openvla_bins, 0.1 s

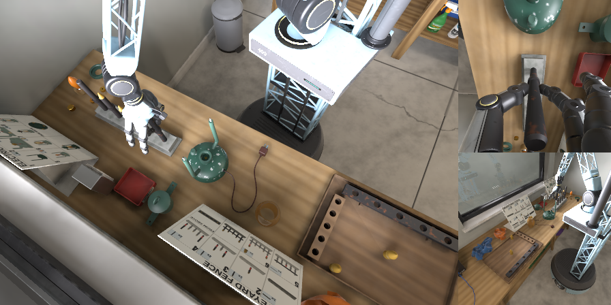R -277 -98 920, 5 37 93, -50 81 -30, 14, tips 0 -22 175, 30 95 176, 0 16 178, -30 95 177. Base. Camera 974, -6 -36 -93

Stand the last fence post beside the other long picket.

128 129 130 128 128 128 1 128 128 128 128 128 128 128 128 128 128 128 128 128 128 128
